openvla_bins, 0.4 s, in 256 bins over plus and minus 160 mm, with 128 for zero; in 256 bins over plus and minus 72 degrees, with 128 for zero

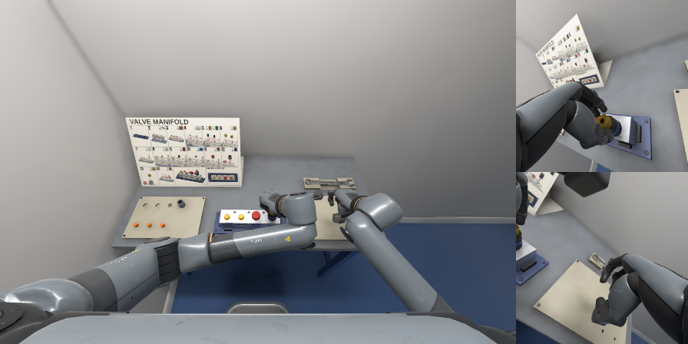R 270 135 665, 0 63 78, -1 -78 63, 16, tips 17 24 107, 26 69 109, 6 44 75, -13 40 66. L 58 136 691, 1 62 79, 62 62 -49, 35, tips 17 -21 123, 26 -72 125, 6 -72 125, -13 -40 67. Base. Head 0 52. Camera 753, 0 -62 -78

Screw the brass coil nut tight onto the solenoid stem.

128 128 128 128 128 128 43 128 128 128 128 128 128 128 128 128 128 128 128 128 128 128 128 128 128 91 128 128 128 128 128 128 128 128 128 128 128 128 128 128 128 128 128
